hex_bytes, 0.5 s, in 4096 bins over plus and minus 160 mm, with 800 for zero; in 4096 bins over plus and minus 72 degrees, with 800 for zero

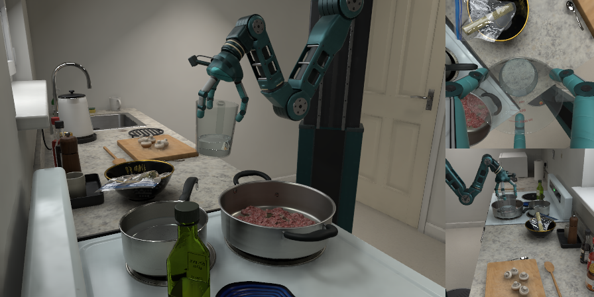R -16 150 944, -20 97 10, 63 5 78, 110, tips 0 -65 153, 54 31 153, -54 31 153. Camera 1312, 0 26 96, 100 0 0

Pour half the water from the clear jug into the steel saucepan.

6F964A6EE7D38606C85AB8008008008008008008007F3800
